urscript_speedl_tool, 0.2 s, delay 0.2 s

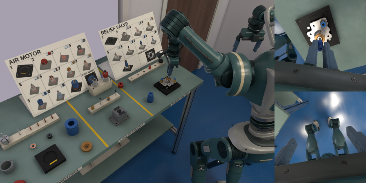R 623 678 1052, 0 100 0, 99 0 11, 110. L 223 812 1000, 0 100 0, -12 0 99, 13. Base. Camera 920, 4 70 72, 100 -5 0

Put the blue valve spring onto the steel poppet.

speedl(in_tool([0.000, 0.000, 0.000, 0.00, 0.00, 0.00]), a=5) # right
rq_move(0) # right
speedl(in_tool([0.000, 0.000, 0.007, 0.00, 0.00, 0.00]), a=5) # left
rq_move(232) # left
set_base([0.000, 0.000, 0.00])
